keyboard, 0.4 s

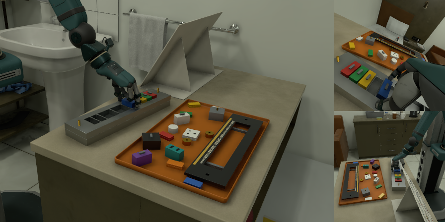R -94 420 949, 17 96 24, 80 1 -60, 35, tips 15 12 124, 15 81 125, 6 43 71. Base. Camera 475, 3 43 90, 100 -6 0

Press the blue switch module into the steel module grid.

> r10 w1 middle 0 0 2
